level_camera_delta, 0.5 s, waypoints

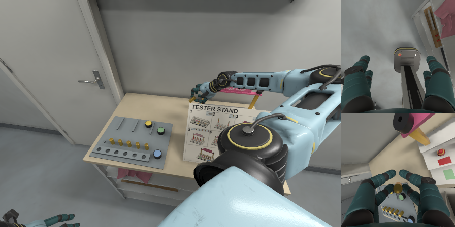R 145 463 607, -42 76 49, 66 63 -41, 5, tips 19 -12 129, 19 10 129, -19 15 131, -19 -17 131. L -351 547 13, 0 100 0, 64 0 77, 112, tips 19 66 131, 19 -66 131, -19 -66 131, -19 66 131. Base. Head -50 45. Camera 666, 0 70 71, 100 0 0

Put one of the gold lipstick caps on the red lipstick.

R542525506512476462499t500500500i500500500m500495498r500505499 L500500500500500500500 B500500500
